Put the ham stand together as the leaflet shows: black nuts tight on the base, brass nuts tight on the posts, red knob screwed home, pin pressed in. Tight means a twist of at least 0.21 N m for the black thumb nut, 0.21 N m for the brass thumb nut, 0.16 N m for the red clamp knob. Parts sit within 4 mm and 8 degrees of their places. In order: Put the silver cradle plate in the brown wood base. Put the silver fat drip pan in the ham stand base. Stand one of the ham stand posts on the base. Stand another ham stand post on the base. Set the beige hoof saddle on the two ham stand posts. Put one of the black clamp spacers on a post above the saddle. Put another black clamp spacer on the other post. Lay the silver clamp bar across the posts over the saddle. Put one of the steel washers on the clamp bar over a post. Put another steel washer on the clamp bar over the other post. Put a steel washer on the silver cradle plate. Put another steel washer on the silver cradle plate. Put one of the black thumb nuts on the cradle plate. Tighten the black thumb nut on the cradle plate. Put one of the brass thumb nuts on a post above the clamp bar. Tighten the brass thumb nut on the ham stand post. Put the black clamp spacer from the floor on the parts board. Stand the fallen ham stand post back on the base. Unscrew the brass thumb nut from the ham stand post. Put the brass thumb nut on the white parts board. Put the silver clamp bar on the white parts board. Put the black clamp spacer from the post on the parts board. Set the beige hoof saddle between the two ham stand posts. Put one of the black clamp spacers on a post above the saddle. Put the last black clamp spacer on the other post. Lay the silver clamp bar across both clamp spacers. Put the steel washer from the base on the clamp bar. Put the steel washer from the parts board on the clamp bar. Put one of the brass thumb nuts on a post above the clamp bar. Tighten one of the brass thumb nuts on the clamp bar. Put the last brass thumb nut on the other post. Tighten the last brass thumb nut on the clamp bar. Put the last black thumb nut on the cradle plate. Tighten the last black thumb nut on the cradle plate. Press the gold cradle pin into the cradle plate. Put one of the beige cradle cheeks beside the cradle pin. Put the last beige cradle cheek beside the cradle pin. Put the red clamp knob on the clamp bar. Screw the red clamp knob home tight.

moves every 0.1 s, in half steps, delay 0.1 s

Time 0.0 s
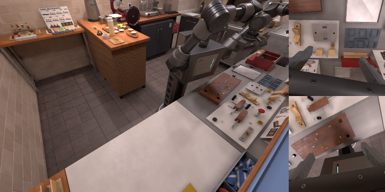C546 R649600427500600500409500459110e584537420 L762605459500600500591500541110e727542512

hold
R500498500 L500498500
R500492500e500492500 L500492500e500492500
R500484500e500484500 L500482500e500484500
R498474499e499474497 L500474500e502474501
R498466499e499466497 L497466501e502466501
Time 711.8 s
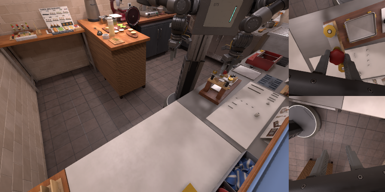C546 R548604441500600500450500414042e501522476 L637621424500600500599501515032e685511435

hold
hold
L501500503500476500500
L501500503500432500500
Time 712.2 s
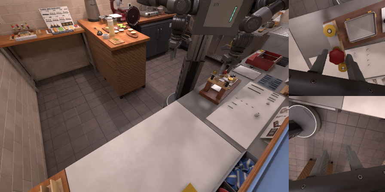C546 R548604441500600500450500414042e501522476 L637621424500600500599500516043e685511435

L500500500500394500500
L500500500500376500500
L500500500500376500500
L500500500502376501500
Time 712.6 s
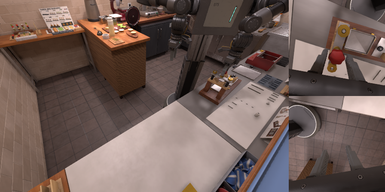C546 R548604441500600500450500414042e501522476 L637621424500600500566500575043e687515433

L500500500500376500500
L500500500500376500500e512520492
L499500502500376500500
L500500500500378500500
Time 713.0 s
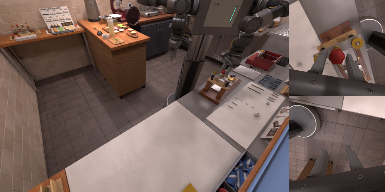C546 R548604441500600500450500414042e501521476 L637621424500600500488500599043e690520431

L500500500500376500500
L500500500500374500500
L500500500500374500500
L502500501501374498500e509522495
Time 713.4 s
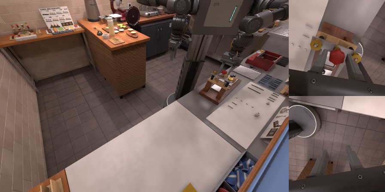C546 R548604441500600500450500414042e501521476 L637621424499600500418500558043e693525429

L502500501501376498500e503502499
L500500500500376500500
L499500502500376500500e497494501
L499500502500376500500e497498501
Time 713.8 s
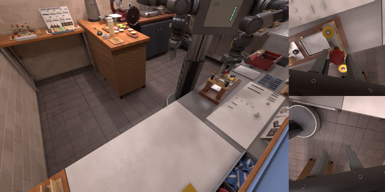C546 R548604441500600500450500414042e501521476 L637621424499600500402499478043e694528428

L500498500500376500500e497496501
L500500500500376500500e500500500
L503500499500376500500
L502500501500374500500e497496501
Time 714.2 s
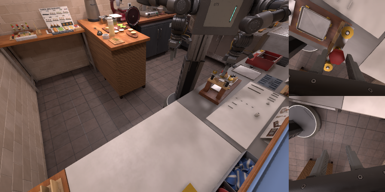C546 R548604441500600500450500414042e501521476 L637621424500600500450499413043e694528429

L500500500502374501500
L499498502502376501500e495492502
L500500500502376501500e497498501
L500500500500376500500
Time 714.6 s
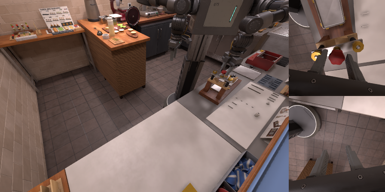C546 R548604441500600500450500414042e501521476 L637621424499600500532500405043e694528428

L500500500500402500460
L502500501500446500460
L502500501500482500462
hold
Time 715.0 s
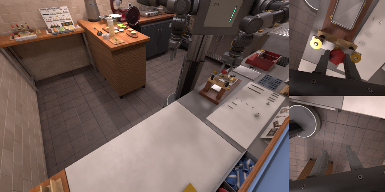C546 R548604441500600500450500414042e501521476 L637621424499600500577500436032e694530428

L502500501501526498500
L502500501501570498500
L502500501500608500500e491474505
L502500501500622500500
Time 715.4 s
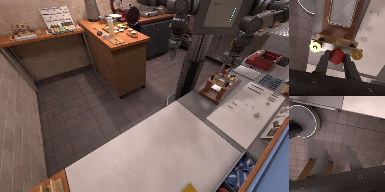C546 R548604441500600500450500414042e501521476 L637621424499600500556500417032e694529428

L502500501500624500500
L500502500500626500500e484472508
L500502500500626500500
L502502501500624500500
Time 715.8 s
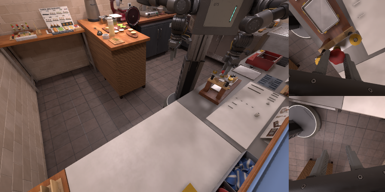C546 R548604441500600500450500414042e501521476 L637621424499600500486500401032e692524429

L502500501498626499500
L502502501500624500500e483472510
L501502498500624500500
L500502500500624500500
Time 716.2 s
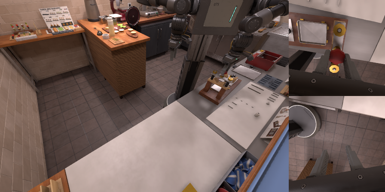C546 R549604441500600500450500414042e501521476 L637621424500600501412500453032e689518431

L500502500500626500500
L500502500499626502500
L500502500499624502500e493486506
L500502500499624502500e499494502
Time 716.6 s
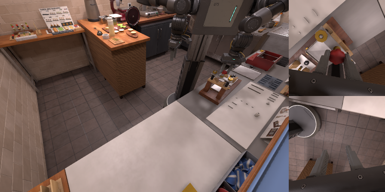C546 R548604441500600500450500414042e501521476 L637621424500600500406500534032e686514433

L500502500499624502500e503500499
L500502500499626502500e503502499
L500502500500624500500e503502499
L500502500502626501500e500502500
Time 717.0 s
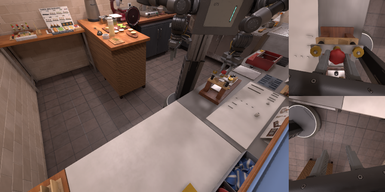C546 R548604441500600500450500414042e501521476 L638621424500600500462500593032e686513434

L498502499502626501500e503502499
L500502500502626501500e503506497
L500502500502624501500
L500502500502624501500e503504497
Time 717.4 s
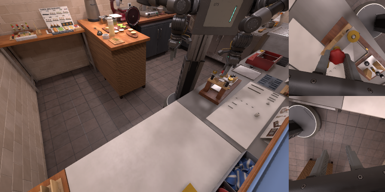C546 R548604441500600500450500414042e501521476 L637621424500600500544500590032e685513434

L499502502502624501500
L499502502502624501500
L501502503502600501500
L501502503500556500500
